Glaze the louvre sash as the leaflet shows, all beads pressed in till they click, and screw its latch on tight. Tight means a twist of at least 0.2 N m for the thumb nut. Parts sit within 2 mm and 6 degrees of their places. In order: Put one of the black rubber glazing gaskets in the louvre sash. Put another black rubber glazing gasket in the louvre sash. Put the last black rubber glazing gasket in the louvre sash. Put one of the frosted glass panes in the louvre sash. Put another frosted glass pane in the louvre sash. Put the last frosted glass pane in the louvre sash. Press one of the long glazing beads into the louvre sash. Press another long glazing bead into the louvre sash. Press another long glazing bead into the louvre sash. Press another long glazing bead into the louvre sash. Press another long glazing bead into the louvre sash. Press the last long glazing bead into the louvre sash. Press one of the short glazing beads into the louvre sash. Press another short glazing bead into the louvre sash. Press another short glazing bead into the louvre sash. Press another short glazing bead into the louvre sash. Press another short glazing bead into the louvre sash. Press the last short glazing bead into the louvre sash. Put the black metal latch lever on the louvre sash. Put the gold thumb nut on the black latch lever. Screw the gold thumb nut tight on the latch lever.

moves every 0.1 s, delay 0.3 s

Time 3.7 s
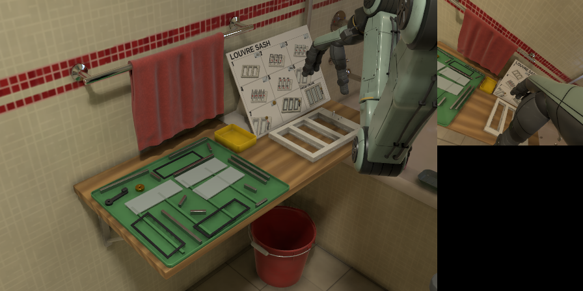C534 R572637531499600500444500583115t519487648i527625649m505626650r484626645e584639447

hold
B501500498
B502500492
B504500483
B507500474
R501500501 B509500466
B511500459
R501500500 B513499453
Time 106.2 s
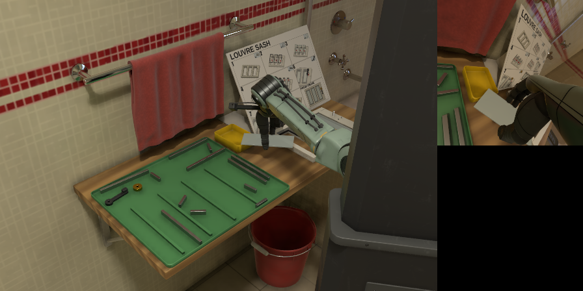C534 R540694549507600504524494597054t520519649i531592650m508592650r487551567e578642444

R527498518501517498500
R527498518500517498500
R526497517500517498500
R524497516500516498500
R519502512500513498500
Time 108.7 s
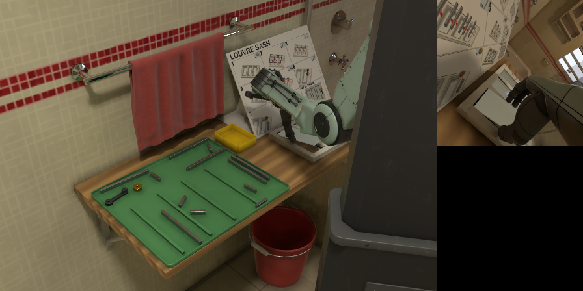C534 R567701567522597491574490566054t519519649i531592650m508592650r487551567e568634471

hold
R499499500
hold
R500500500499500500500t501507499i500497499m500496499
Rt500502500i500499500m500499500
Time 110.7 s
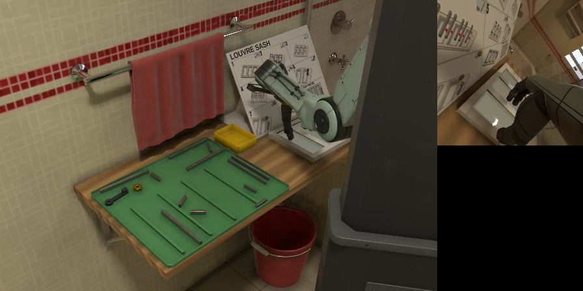C534 R566698567516598487574497567066t519514649i531599650m508599650r487549579e569634472

R499495489505495506500
R499497493503497504500
hold
hold
R500500500
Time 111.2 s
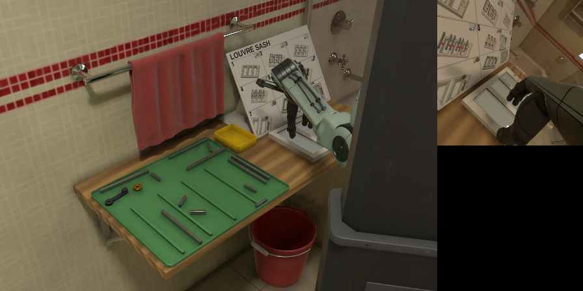C534 R565693560502600500567499575066t519514649i531599650m508599650r487549579e577640455

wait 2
Rt500498501i499503501m500496498
Rt500490501i496512501m498476488
Rt500481500i494518500m498459465
Rt500479499i492516499m500463455
Rt500484498i493514497m501481458
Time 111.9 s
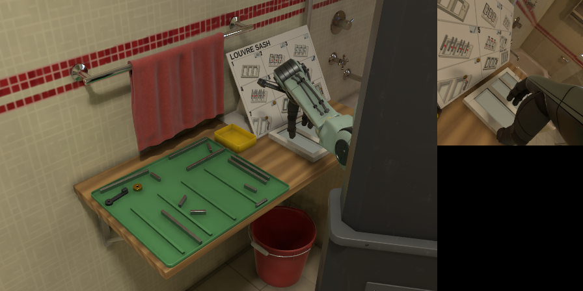C534 R565692559500600501566499575066t519514649i531599650m508599650r487549579e578641453

Rm501495480
Rm501498492
Rm500500495
R499500500500499500500t500501500i499494501
R492500498501495500500t500504501i499490501
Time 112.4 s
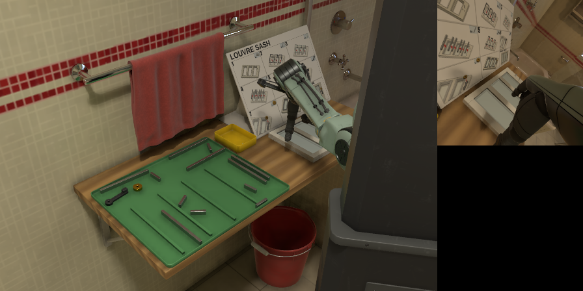C534 R565692559500600501566499575081t519488648i521623649m507552596r487549579e578641453

R483501496501491500500t500507501i500489501
R475503494501486499500t500509501i500490501
R469503492501483499500t500510500i500490500
R466503491501482500500t500511500i500490500
R465502491502482500500t500511500i500490494
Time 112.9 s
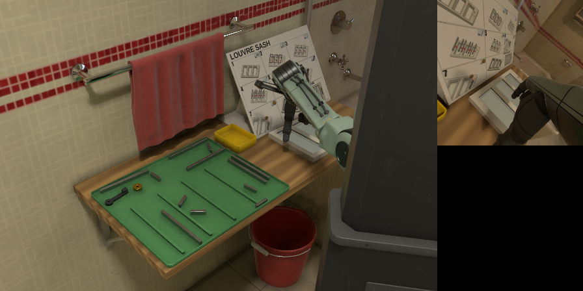C534 R561692559500600501560499580073t519491648i519615650m508552589r487549579e578641452

R466503491502482500500t500509499i501490489
R466503492501481500500t500509493i502491484
R466502492501481501500t501511486i502492487
R466501493502482501500t502511482i502492493
R467502493502482501500t502509487i502491497
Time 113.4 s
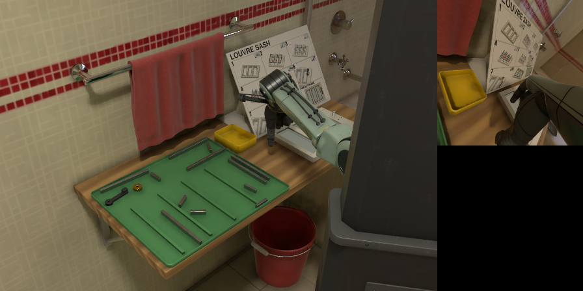C534 R543694554502600504531495595047t520509649i520596644m508552589r487549579e578642446

R468503492501481501500t501508494i501490499
R467504492501481501500t500509498i501490500
R466504492502482501500t500508499i501490500
R466503493502482501500i500495500
R465502493501481501500t500506500i500496500
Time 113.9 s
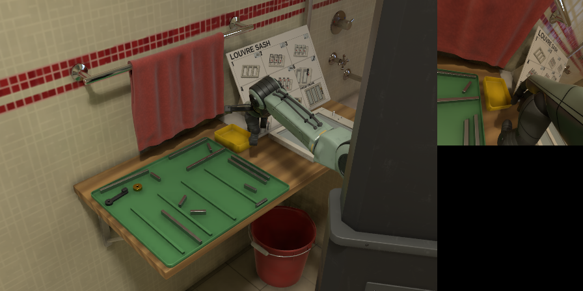C534 R525695550500600507495493600023t522525629i523581630m508552589r487549579e577642445

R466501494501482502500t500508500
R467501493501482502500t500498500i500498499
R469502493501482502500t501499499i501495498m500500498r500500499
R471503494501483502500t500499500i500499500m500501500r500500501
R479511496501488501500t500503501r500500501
